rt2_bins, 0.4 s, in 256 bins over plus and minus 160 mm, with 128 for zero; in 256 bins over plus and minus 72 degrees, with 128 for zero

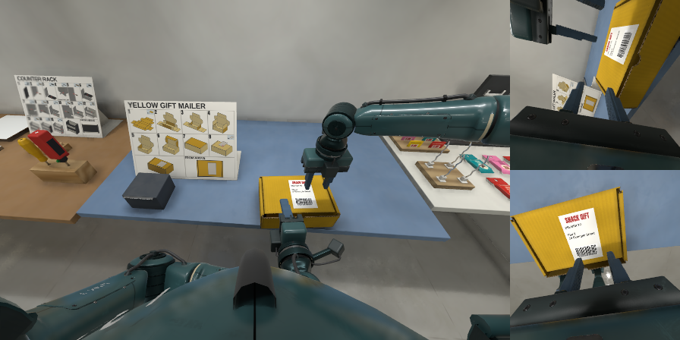R 459 -181 154, 1 0 -100, 4 -100 0, 44. L 376 -76 146, 96 2 -26, -26 -2 -97, 40. Base. Head 0 45. Camera 111 0 561, 71 0 -71, 0 -100 0

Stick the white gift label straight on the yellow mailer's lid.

0 138 82 152 128 129 128 139 128 128 128 128 128 128 163 128 128 128 128 128
